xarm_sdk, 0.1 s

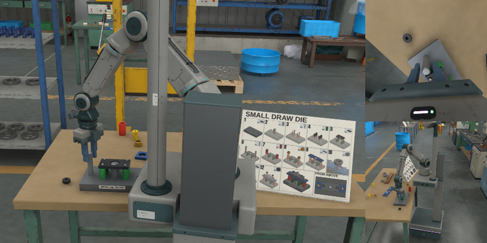R 250 473 108, 0 0 -100, 92 -39 0, 32. Base. Camera -1068 -55 809, 92 13 -37, 15 -99 3
arm.set_servo_cartesian([249.8, 472.9, 108.0, 179.9, 0.3, 67.2])
arm.set_gripper_position(250)
base.move(0.0, 0.0, 0.0)

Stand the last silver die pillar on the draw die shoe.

arm.set_servo_cartesian([251.0, 471.2, 139.8, 179.9, 0.3, 66.7])
base.move(0.1, 0.1, 0.0)
